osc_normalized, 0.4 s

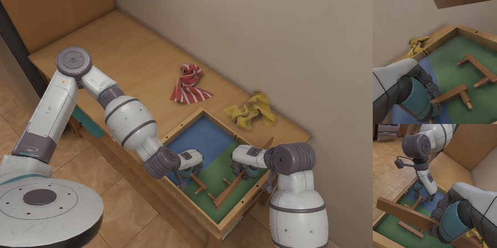R 675 -168 203, 0 1 -100, 0 100 1, 2, tips 22 44 153, 30 65 155, 6 68 154. L 620 8 38, 3 0 -100, -100 0 -3, 10, tips 21 -40 153, 30 -70 155, 6 -72 154. Base. Camera 227 -364 1114, 41 42 -81, 70 -71 -1

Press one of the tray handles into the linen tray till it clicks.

[0.000, 0.000, 0.000, 0.000, 0.000, 0.000, 1.00, 0.000, 0.000, 0.000, 0.000, 0.000, 0.000, 0.000, 0.000, 0.000, 0.018, 0.032, 0.203, 0.000, 0.000, 0.000, 1.00, 0.000, 0.000, 0.000, 0.000, 0.000, 0.000, 0.000, 0.000, 0.000, 0.000, 0.000, 0.000]
